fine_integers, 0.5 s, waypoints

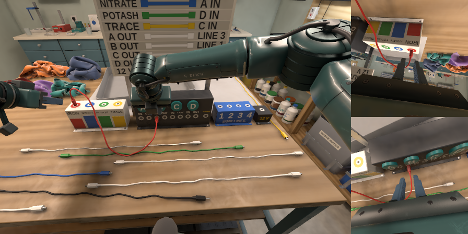R 549 43 978, 49 0 -87, 0 -100 0, 22. L 571 374 1016, 77 -20 -61, 25 97 0, 22. Base. Camera 115 -5 1296, 78 -4 -62, -6 -100 0
54877,4287,97808,30373,-13,7906,2209,57139,37357,101635,2887,22144,-1350,2208,0,0,0

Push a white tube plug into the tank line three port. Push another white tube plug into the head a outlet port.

51088,2220,102042,29338,-3435,7926,2209,51419,39148,103028,5741,23452,-471,2209,1,0,0
